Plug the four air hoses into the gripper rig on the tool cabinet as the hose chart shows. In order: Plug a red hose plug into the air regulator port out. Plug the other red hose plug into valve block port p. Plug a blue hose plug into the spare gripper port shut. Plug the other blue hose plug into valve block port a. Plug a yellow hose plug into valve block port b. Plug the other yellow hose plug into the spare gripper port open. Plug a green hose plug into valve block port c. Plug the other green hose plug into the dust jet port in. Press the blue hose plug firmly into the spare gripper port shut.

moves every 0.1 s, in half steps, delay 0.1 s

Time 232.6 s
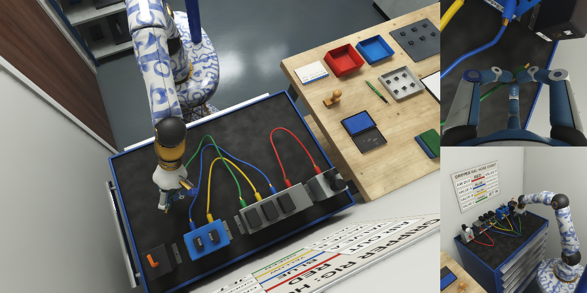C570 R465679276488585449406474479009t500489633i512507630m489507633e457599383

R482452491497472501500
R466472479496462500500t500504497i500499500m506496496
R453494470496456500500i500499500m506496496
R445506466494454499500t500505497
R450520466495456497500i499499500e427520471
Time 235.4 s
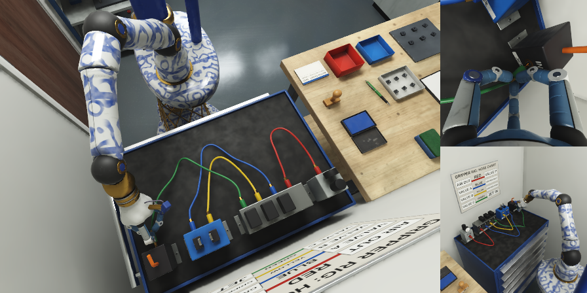C570 R453685252524581446436470429008t500490633i511507630m490507633e433613365

R504498493
R504498493
R504498491i499499500m507495496
R505500489498500499500t500505496i499499499m508495495
R506500487495500497500t500506496i498499499
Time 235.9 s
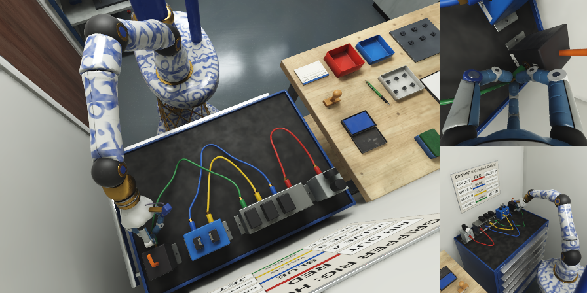C570 R454684251524580445436470429007t500489633i510506630m489507633e433614364

R506502487493500496500t500507496i498499499m509494494
R506500487490500497500t500508495i498499498m510494493
R508500484490500497500i498498499m511494493
R508500479493500496500i498498498m512493492
R509500478493498496500i499500500m511494493
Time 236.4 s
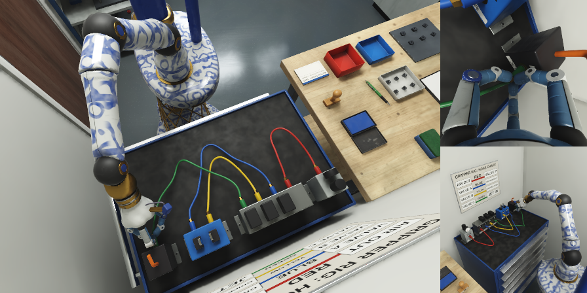C570 R455684249525576440435467431006t500489633i508504628m489506633e432614364

Rt500506497i503502502m507496496
hold
R505500494
R502500501
R499500506
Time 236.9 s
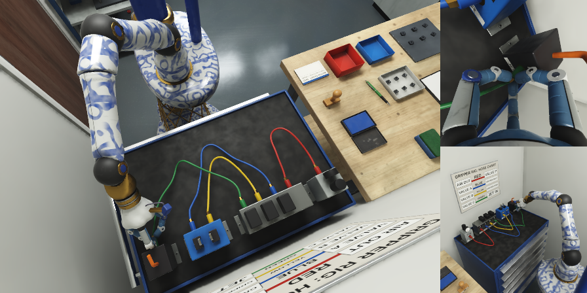C570 R455684249527574439436466431008t500489634i510506630m488506634e431614365

R498500508
Ri499500500m508495495
Rt500506496i498499499m509494494
Ri497498499m509493494
Rt500507495i497498498m510493493
hold
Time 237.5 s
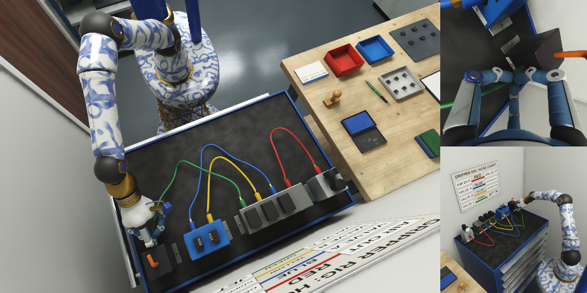C570 R455684250527574439436466431004t500491634i508505629m490508634e430613366

R498498504t500503496i501501500m506495494
R497498505t500494498i507504503m498499497
R495498511t500489499i510506504m492502498
R492498516t500488500i509505504m491503500
R491498518t500491500m493504501
R490496520t500494500m497502501
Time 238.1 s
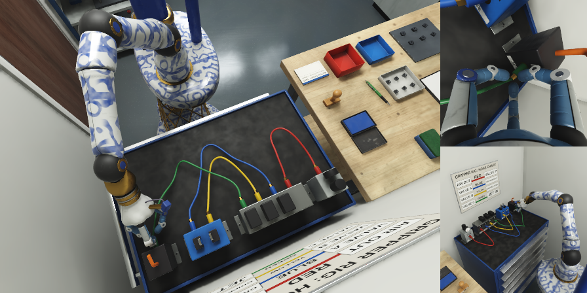C570 R454684252527574438436466431023t500480633i516510632m483509632e430612368

R491492522
R490484524
R490474524t500500499
R489468521t500502499
R495480515t500503500
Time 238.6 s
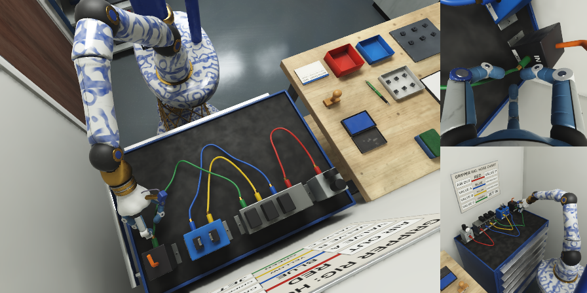C570 R451680258526574438436466432028t500475633i518510633m481511633e429607374

R498492504t500503500
hold
R500500500
R504498502t500502500i499499500m502499500
R519492507495502497500i498499499m502499499
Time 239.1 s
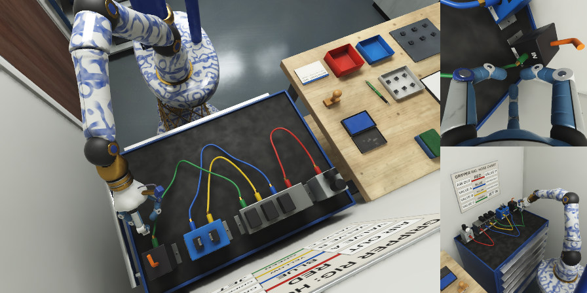C570 R451678259527574439436466431026t500479632i518510633m481511633e429607375

R540484513489500495500t500503498i494497497m505497497
R566472524481500493500t500500499i499499499m501499499
R587468528476500490500t500502499i496498498m504498498
R598486524474500489500t500500502i502501502m499501502
R589512513477500488500
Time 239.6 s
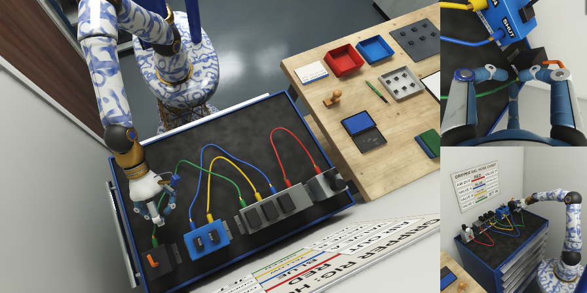C570 R467672264530562428433460437018t500481631i514508631m486508631e432601382

R564526503484498492500t500499501
R531530495493498496500
R513522496
R506514496498500499500
hold
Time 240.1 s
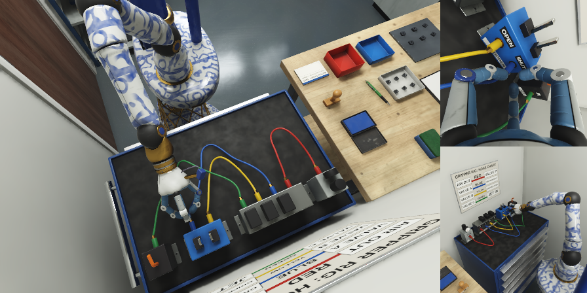C570 R479678264533553422431458441021t500481633i516509633m484509633e431604378

hold
R500500500
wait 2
R504512493
R507524486
R508526484
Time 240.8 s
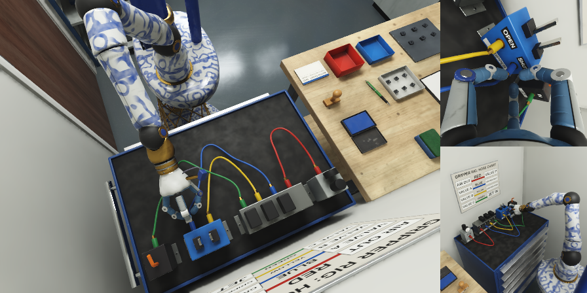C570 R480680263533553422431457441021t500481633i516509633m484509633e431606375

R506524487
R503516495
hold
hold
Rt500504500i497498500m503498500
